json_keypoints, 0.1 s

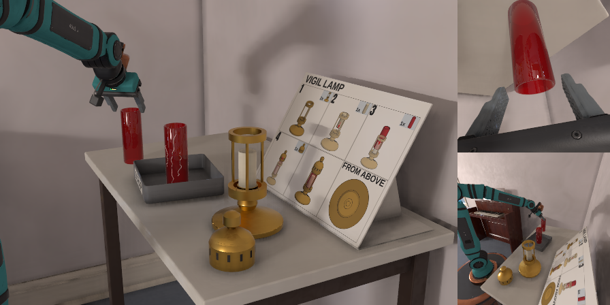R 536 507 162, 44 47 -76, -73 68 0, 70. Camera 29 -873 482, 49 82 -30, 86 -52 -1
{"arm": {"points": [483.4, 449.9, 252.9, 569.1, 476.2, 161.4, 503.8, 537.4, 161.6]}}

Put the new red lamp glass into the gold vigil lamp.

{"arm": {"points": [494.0, 462.2, 236.4, 578.9, 489.4, 145.1, 515.4, 548.9, 145.3]}}
